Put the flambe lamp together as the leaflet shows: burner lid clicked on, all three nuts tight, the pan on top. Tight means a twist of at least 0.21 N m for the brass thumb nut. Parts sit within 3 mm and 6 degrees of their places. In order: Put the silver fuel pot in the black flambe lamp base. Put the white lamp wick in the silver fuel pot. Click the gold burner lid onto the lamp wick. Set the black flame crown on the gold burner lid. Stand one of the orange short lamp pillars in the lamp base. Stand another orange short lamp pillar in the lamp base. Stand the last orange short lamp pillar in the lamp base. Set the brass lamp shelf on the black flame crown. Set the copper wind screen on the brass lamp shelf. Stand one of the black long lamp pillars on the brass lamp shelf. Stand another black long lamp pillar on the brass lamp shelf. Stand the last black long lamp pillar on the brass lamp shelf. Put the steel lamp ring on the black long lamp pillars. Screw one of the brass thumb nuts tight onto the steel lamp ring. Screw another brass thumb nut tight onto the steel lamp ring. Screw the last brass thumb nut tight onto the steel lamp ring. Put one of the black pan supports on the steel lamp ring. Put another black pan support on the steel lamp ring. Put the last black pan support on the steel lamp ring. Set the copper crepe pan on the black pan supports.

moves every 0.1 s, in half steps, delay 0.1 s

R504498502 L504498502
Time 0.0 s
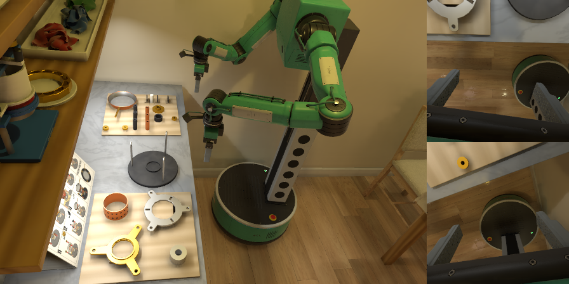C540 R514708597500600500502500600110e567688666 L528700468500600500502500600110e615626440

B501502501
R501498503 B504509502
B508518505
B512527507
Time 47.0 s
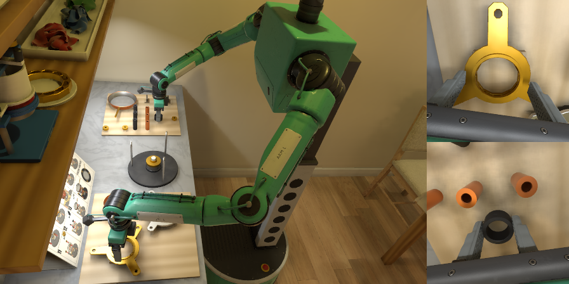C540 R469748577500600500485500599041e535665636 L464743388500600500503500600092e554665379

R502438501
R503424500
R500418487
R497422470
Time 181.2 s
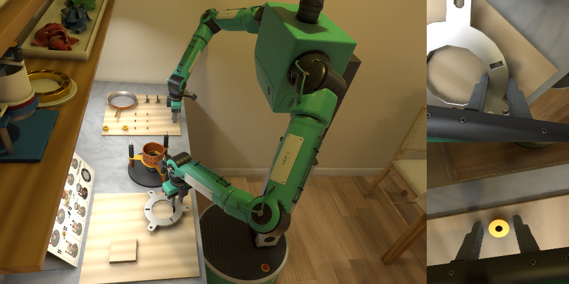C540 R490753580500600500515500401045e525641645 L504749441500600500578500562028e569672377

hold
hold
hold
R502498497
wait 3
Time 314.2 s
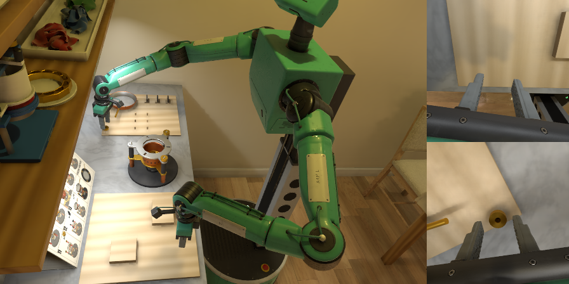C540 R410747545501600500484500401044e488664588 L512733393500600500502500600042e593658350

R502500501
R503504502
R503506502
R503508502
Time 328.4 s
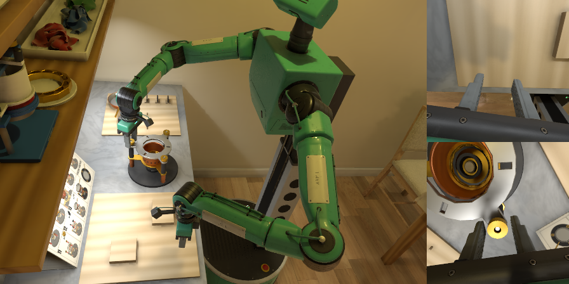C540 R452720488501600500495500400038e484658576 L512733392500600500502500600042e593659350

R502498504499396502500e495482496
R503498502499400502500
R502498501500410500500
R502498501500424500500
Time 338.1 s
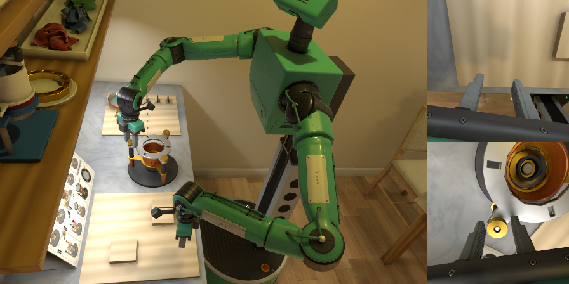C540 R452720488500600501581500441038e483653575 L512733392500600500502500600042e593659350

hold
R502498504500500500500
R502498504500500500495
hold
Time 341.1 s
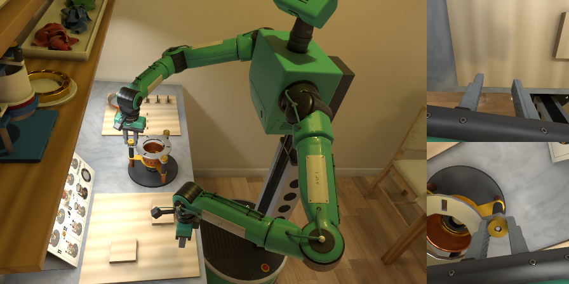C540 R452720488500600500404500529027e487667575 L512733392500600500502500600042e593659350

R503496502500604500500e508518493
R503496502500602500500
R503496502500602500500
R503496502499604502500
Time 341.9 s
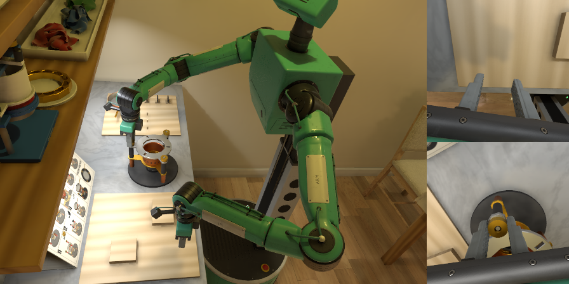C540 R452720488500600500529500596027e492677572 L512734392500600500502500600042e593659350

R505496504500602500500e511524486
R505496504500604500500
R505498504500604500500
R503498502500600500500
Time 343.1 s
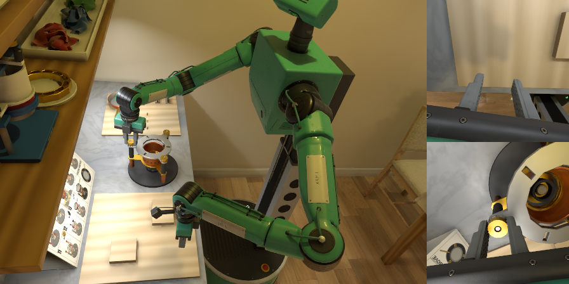C540 R452720488500600501599500485027e498688566 L512733392500600500502500600042e593659350

R505496504500500500511
R503498502
hold
R500500503500496500500
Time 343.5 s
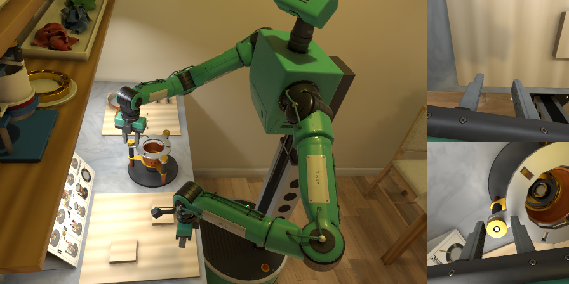C540 R452720488500600501599500485038e498688566 L513733393500600500502500600042e593659350

R502498501500488500500
R502496501500476500500
R502496501499456502500
R500498503497434500500
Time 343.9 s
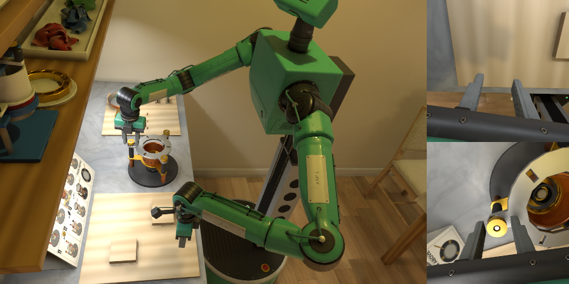C540 R452720488500600501600500505038e497686567 L512733392500600500502500600042e593659350

R502500504500416500500e482472514
R502498504500404500500
R502498501500398500500
R502498501500398500500
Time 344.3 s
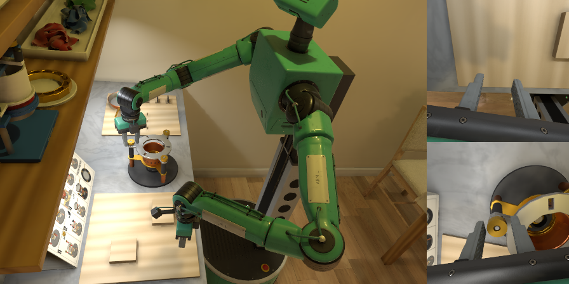C540 R452720488499600501573500568038e494681570 L512733393500600500502500600042e593659350

R503496502500398500500e483468510
R502496501498396499500
R500498503501396498500
R500500503500398500500
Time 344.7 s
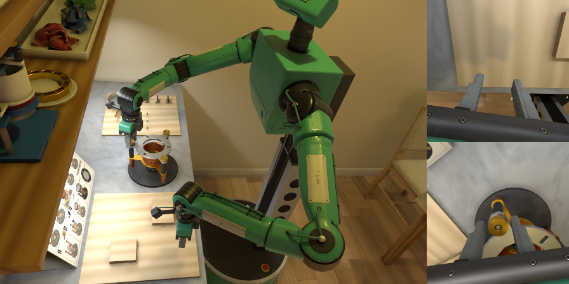C540 R452720488500600500504500600038e491674573 L513733393500600500502500600042e593659350

R502498501500398500500
R503498502500398500500e486472505
R502498504500396500500
R502496504500396500500
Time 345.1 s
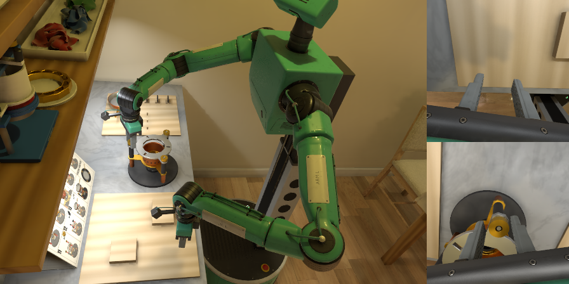C540 R452720488499600500432499573038e488669575 L513734392500600500502500600042e593659350

R503496502498398499500
R503498502500398500500
R503498502500396500500
R502498501500396500500e491476498
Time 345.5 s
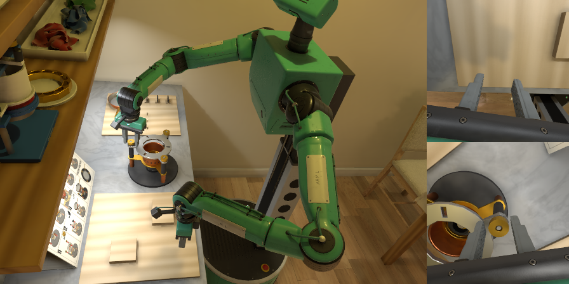C540 R453720488500600500400500494038e487665575 L512733392500600500502500600042e593659350

R500498503500398500500
R500498503500398500500
R503498502500396500500
R503498502500396500500
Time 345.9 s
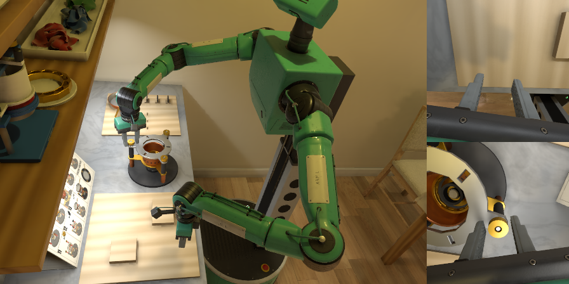C540 R452720488500600500426500432038e485661576 L512733392500600500502500600042e593659350

R503498502500398500500e495480496
R502498501500398500500
R500496503500396500500
R500498503498396499500
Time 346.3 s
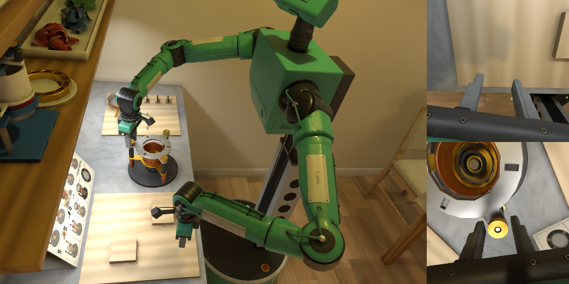C540 R452720488501600501496501400038e484657575 L513733392500600500502500600042e593659350

R502498504498398499500
R503498502499400502500e494484498
R503496502499410502500
R503496502500424500500
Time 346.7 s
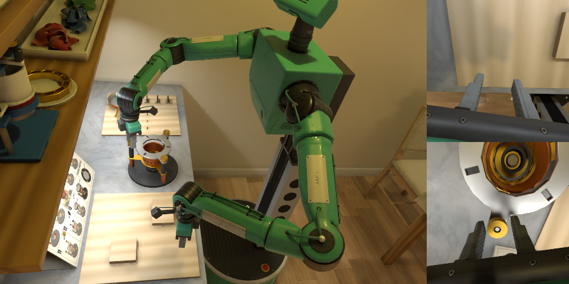C540 R452720488500600500564500423038e483654576 L512734393500600500502500600042e593659350

R503498502500446500500
R500500503500468500500
R500498503500484500500
hold
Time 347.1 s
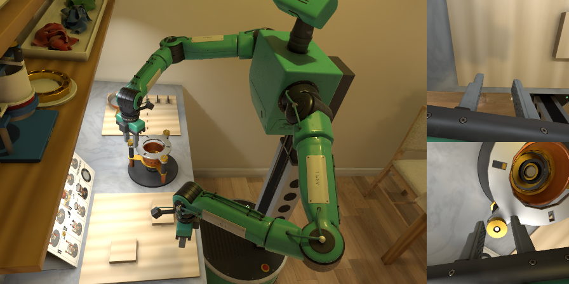C540 R452720488500600501584500445038e483653576 L512733392500600500502500600042e593659350

R503498502
R503498502500502500495
hold
R500498503500500500495
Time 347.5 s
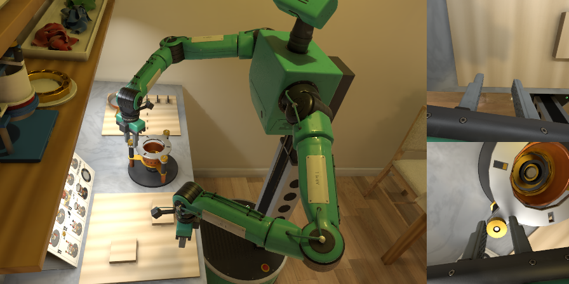C540 R452720488500600501583500445028e483653576 L512733392500600500502500600042e593659350

hold
R504498501498500499495
hold
hold
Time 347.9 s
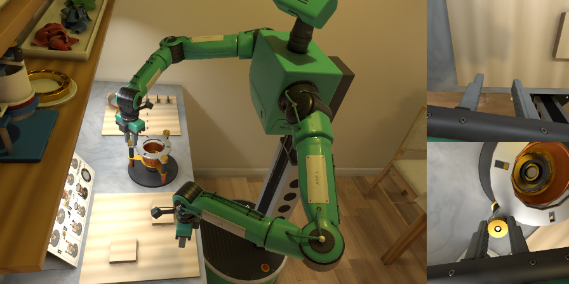C540 R452720488501600500583500445027e483654576 L512733393500600500502500600042e593659350

hold
R504498501500510500500
R504498501500524500500
R504498501500546500500
R504498501500566500500e502504497
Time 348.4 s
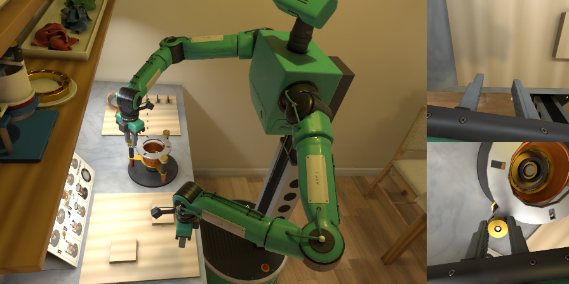C540 R452720488501600501576500435027e483654576 L512733393500600500502500600042e593659350

R504498501499584502500
R504498501499598502500
R504498501500604500500
R504498501500604500500e502512494
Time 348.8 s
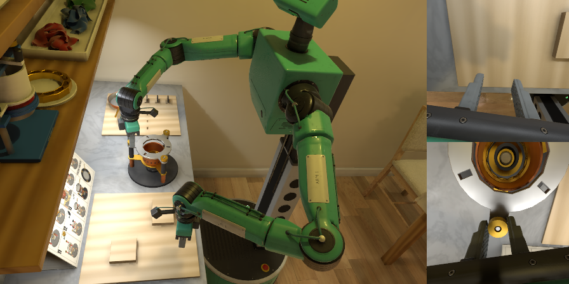C540 R452720488500600500510500400027e484657576 L512734393500600500502500600042e593659350

R504498501500604500500
R503498502498604499500
R503498502498604499500
R503498502500604500500
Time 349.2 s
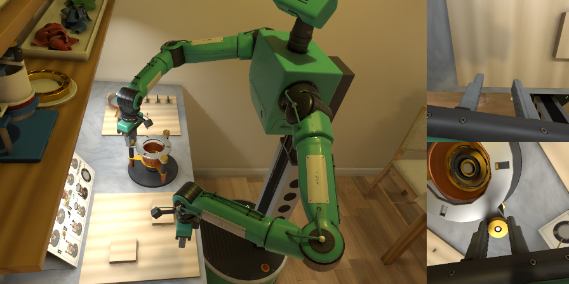C540 R452720488500600500445500417027e485660576 L512733392500600500502500600042e593659350

R503498502500604500500e505514494
R502498504500604500500
R502498504500604500505
R502498504500604500500
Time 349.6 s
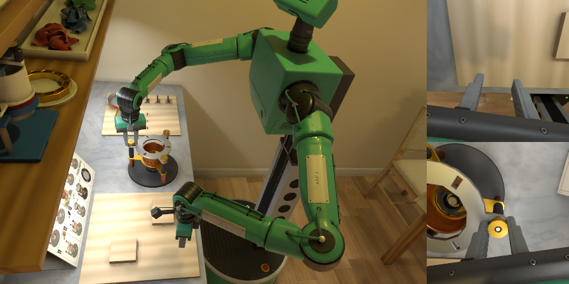C540 R452720488500600500400500490027e486664575 L512734392500600500502500600042e593659350

R504496505500602500500e505516494
R504496505500602500500
R505498504500604500500
R505498504500604500500
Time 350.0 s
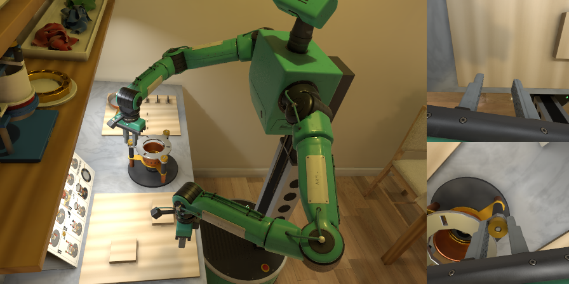C540 R452720488499600500423500563027e488668575 L512734392500600500502500600042e593659350

R505498504500602500500
R505498504500602500500e509518492
R505498504500604500500
R506498502500604500500
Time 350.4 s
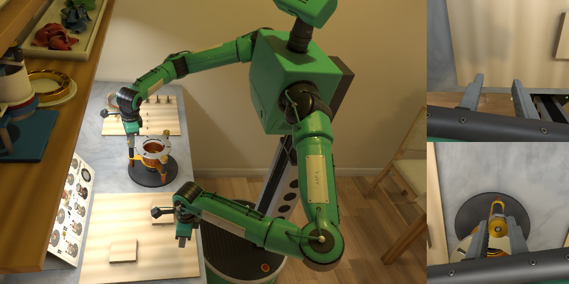C540 R452720488499600500480499598027e490673573 L512733392500600500502500600042e593659350

R506498502500602500500
R506496502500602500500e511524488
R506496502500604500500
R506496502499604502500
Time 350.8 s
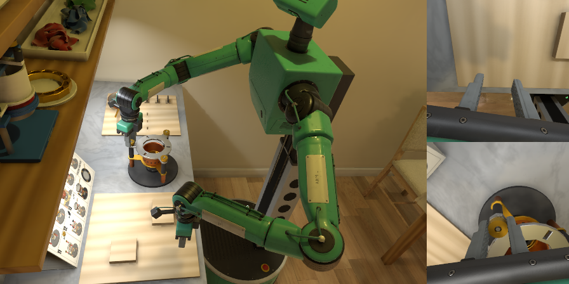C540 R452720488500600501555499583027e493679571 L512734393500600500502500600042e593659350

R506496502499602502500
R504496501498600499500e516522482
R504496501498590499500
R504496501500576500500
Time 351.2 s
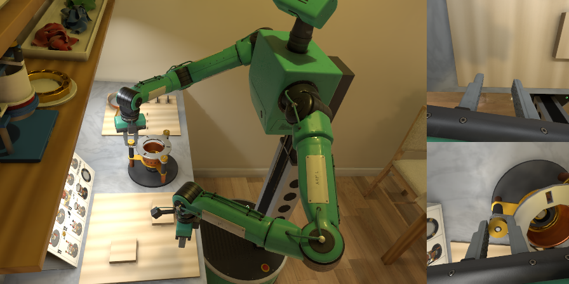C540 R452720489500600501598500522027e496684568 L512733393500600500502500600042e593659350

R504496501500554500500
R504496501499532502500
R504496501499516502500
hold
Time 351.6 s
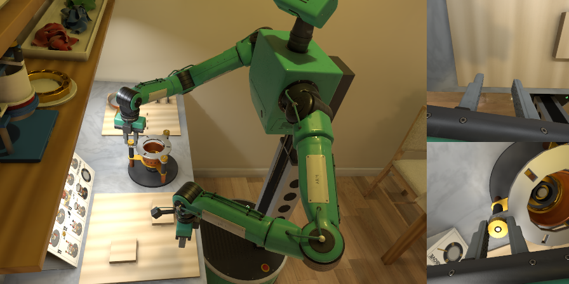C540 R452720489500600501599500486027e498687567 L512734392500600500502500600042e593659350

hold
R504496501500498500515
R504496501500498500511
hold
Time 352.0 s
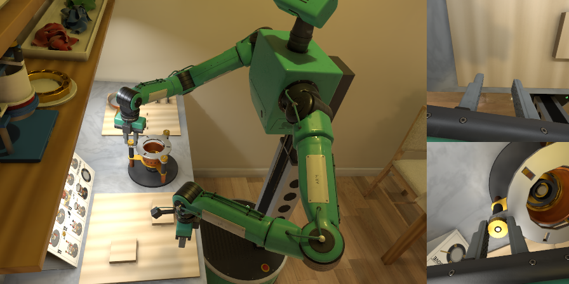C540 R453720488500600501599500485038e498687566 L513733393500600500502500600042e593659350

hold
R500500503500498500500
R500500503500488500500
R500498503497476500500
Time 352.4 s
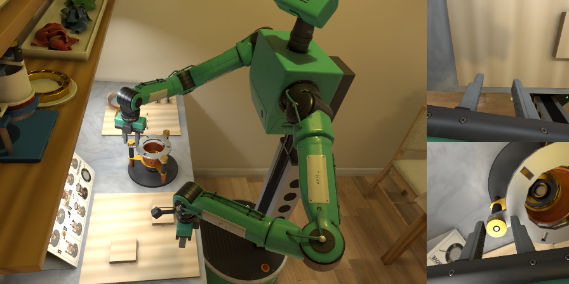C540 R453720488500600501599500489038e498687566 L512733392500600500502500600042e593659350

R500496503497456500500e486482509
R502498501500434500500
R502498501500416500500
R502498501500404500500
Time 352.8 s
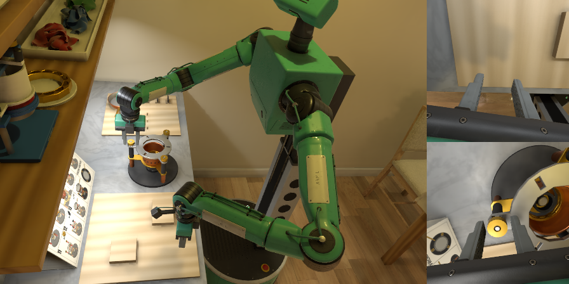C540 R452720488500600500596500527038e495683569 L512733393500600500502500600042e593659350

R502498504500398500500e482468511
R502496504500398500500
R503496502500398500500
R503498502500396500500
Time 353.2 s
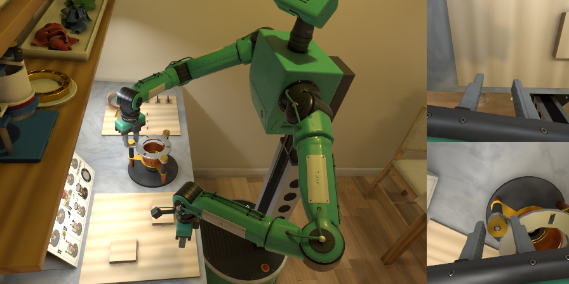C540 R452720488499600501542500591038e492677572 L512733393500600500502500600042e593659350

R500498503498396499500e485470506
R502498501498398499500
R502496501500398500500
R502498501500396500500
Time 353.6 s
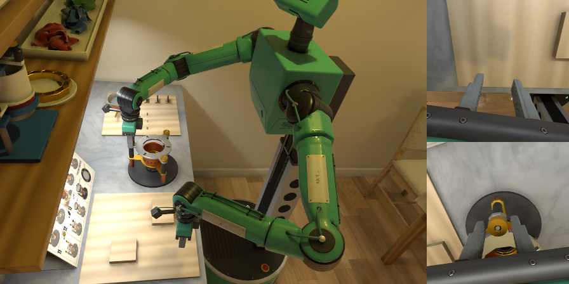C540 R452720488500600500475500597038e489671574 L512733393500600500502500600042e593659350

R500498503500398500500
R502498504500398500500e489474502
R503498502500396500500
R502498501500396500500
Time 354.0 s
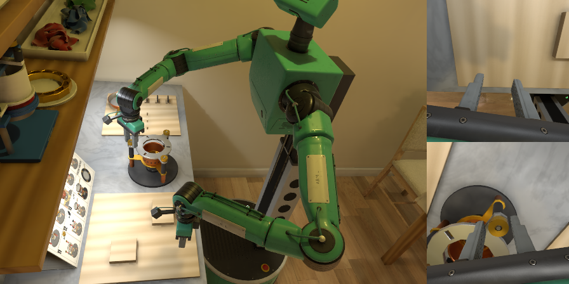C540 R452720488500600500414500551038e487666575 L512734392500600500502500600042e593659350

R502498501500398500500
R503496502500398500500
R502498504500396500500e492478501
R502498504500396500500
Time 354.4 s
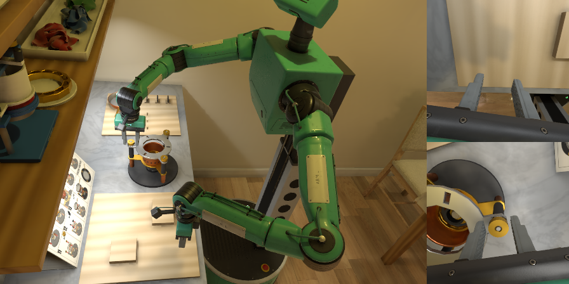C540 R452720488500600500403500475038e486662576 L512733392500600500502500600042e593659350

R502498504500398500500
R502496501498398499500
R502498501498396499500
R503498502500396500500e495480496
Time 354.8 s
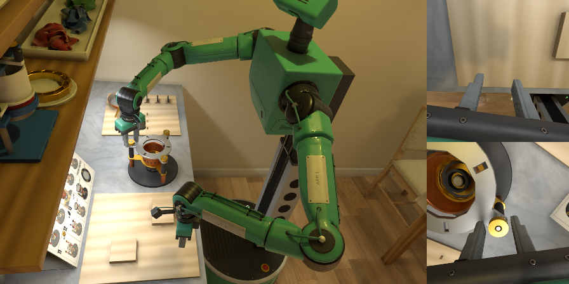C540 R452720488501600500458500409038e485659576 L512733392500600500502500600042e593659350

R503498502499398502500
R502498501499398502500
R502500504500398500500
R500498503500400500500
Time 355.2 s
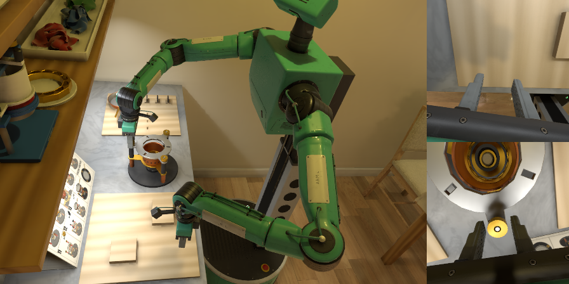C540 R453720488500600500525500403038e484656576 L513733392500600500502500600042e593659350

R500498503500410500500e496484495
R502498501500424500500
R502496501500446500500
R503498502500466500500
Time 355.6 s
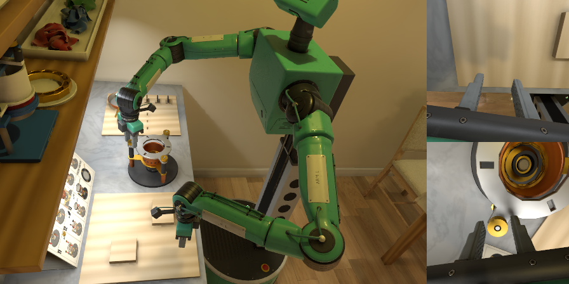C540 R452720488500600501577500436038e483653575 L512733392500600500502500600042e593659350

R502498504498484499500
hold
R500498503500500500500
R502498501500500500494
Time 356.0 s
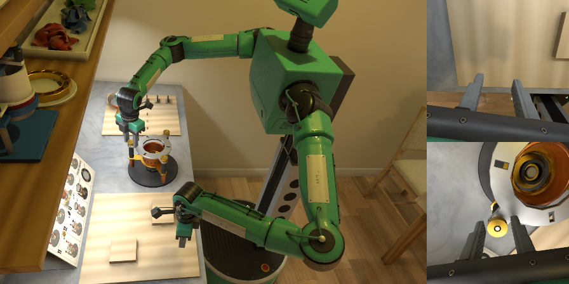C540 R452720488501600500584499445038e483653575 L512733393500600500502500600042e593659350

hold
hold
R502498504499500502494
hold
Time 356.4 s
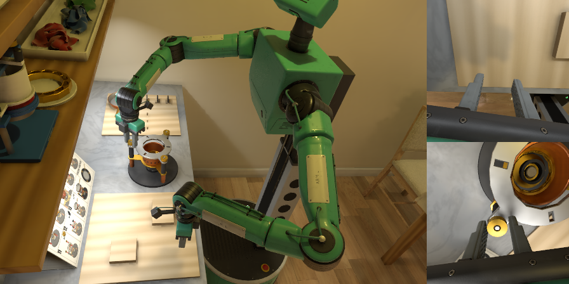C540 R452720488500600500584500445027e483653576 L512733392500600500502500600042e593659350

R503498502500500500494
hold
R503498502500500500494
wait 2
R503498502500510500500
R505498504500522500500
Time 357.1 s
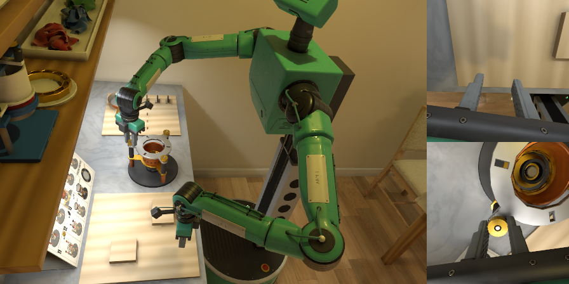C540 R452720488500600500582500443027e483653576 L512733392500600500502500600042e593659350

R505498504500538500500
R505498504500554500500
R505496504500574500500
R505496504500588500500e502508494
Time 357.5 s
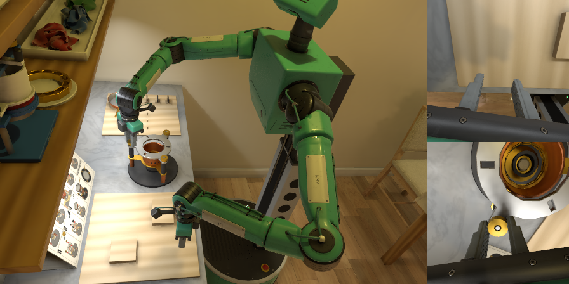C540 R452720488500600500560500420027e484655576 L512734392500600500502500600042e593659350

R505498504500596500500
R504498501500600500500
R504498501500600500500e502514494
R503498502500600500500
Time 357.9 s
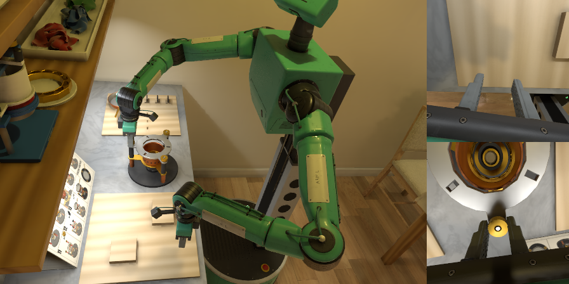C540 R452720488500600500492500400027e484657576 L513733393500600500502500600042e593659350

R503498502498600499500
R503498502498598499500
R503498502500594500500e504512495
R503498502500588500500
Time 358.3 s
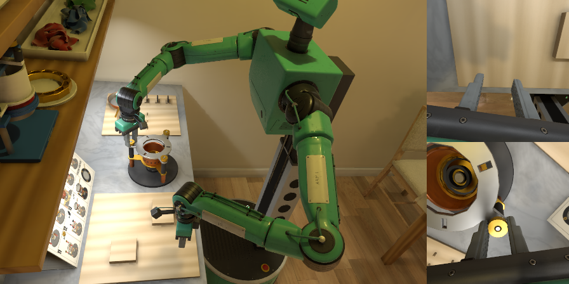C540 R452720488500600500426500432027e485661576 L512733392500600500502500600042e593659350

R503498502500572500500
R503498502500556500500
R503498502500546500500
R503498502498538499500
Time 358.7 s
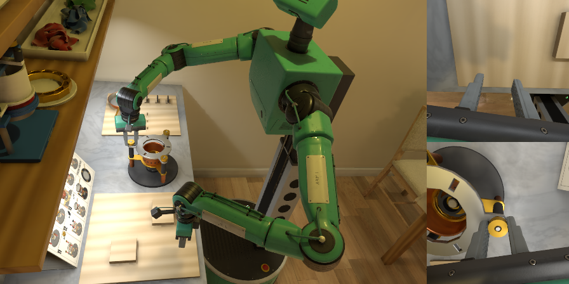C540 R452720488500600500402500480027e486663576 L512733392500600500502500600042e593659350

R503496502498536499500
R502496504500536500500
R503496502500534500500
R503496502500534500500e501500496
